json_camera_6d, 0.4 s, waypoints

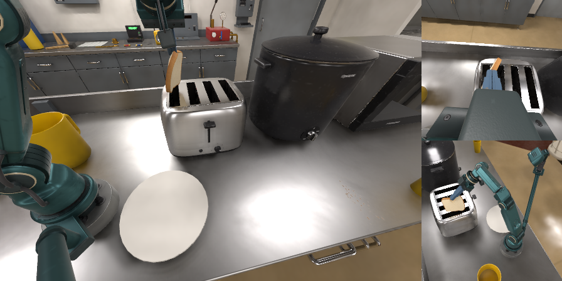R -105 -247 383, -11 0 99, 99 -11 11, 0. Camera 1310, 0 -71 -70
{"arm": {"position": [-0.105, -0.247, 0.383], "rotation": [-0.108, -0.994, -0.013, 0.988, -0.108, 0.108], "gripper": 0.000}}

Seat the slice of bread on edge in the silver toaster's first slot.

{"arm": {"position": [-0.105, -0.247, 0.382], "rotation": [-0.108, -0.994, -0.013, 0.988, -0.109, 0.108], "gripper": 0.000}}
